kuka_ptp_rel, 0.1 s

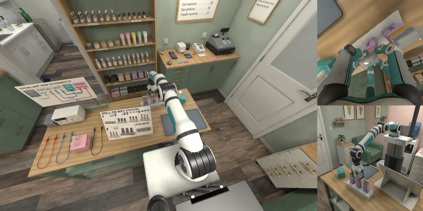R joints -3 77 40 0 67 -1, 776 36 172, -7 0 -100, 100 6 -7, 21, tips 0 -19 143, 27 -7 146, 9 15 143, -9 15 143, -29 -8 146. Torso joints 924. Base. Head -14 53. Camera 17 169 1002, 58 -15 -80, -25 -97 0

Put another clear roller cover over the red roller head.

PTP_REL {A1 -0.02, A2 0.26, A3 -0.29, A4 0.00, A5 0.03, A6 0.02}
GRIP(6.0)
